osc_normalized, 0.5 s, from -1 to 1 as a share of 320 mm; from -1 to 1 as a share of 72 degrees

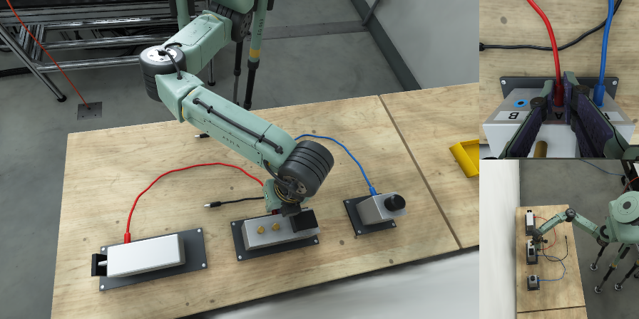R 801 8 72, 0 0 -100, 0 100 0, 12. Camera 928 -151 675, -40 15 -90, 20 98 7

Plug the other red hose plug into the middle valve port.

[0.002, 0.002, -0.003, 0.002, 0.002, 0.002, 0.42]
